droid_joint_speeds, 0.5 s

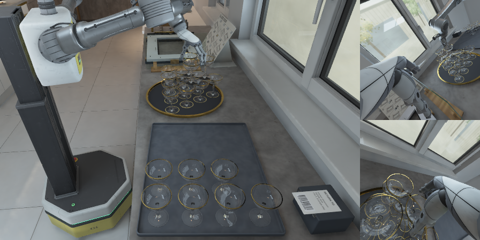R joints 103 46 -91 88 -104 94 -69, 661 -139 234, -1 0 -100, 64 -77 0, 104, tips 9 -10 133, 24 107 136, 7 112 135, -11 113 131. L joints 10 95 20 127 110 -54 3, 517 348 384, 23 -21 -95, -71 63 -31, 104, tips 9 10 133, 25 -112 135, 6 -113 135, -11 -113 131. Torso joints 684. Base. Camera 227 -1237 704, 26 77 -58, 95 -32 0

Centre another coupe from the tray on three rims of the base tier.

[0.07, 0.02, 0.03, -0.01, 0.04, 0.06, -0.05, 0.00, 0.000, 0.000, 0.000, 0.000, 0.000, 0.000, 0.000, 0.000, 0.000, 0.000, 0.000, 0.000, 0.00, 0.00, 0.00, 0.00, 0.00, 0.00, 0.00, 0.00, 0.000, 0.000, 0.000, 0.000, 0.000, 0.000, 0.000, 0.000, 0.000, 0.000, 0.000, 0.000, 0.000, 0.000, 0.000, 0.000]
